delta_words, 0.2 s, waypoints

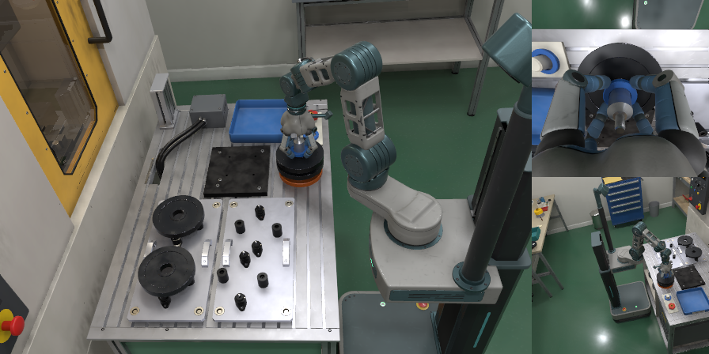R 10 1099 1235, 0 100 0, -74 0 -67, 51, tips 0 -35 157, 34 0 157, 0 35 157, -35 0 157. Base. Camera 1203, -6 70 71, 100 9 0

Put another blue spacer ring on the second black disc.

R left 1 down 1 near 1 tipaway 0 close 15t500510497i483500494m499481493r518500493 B500500500
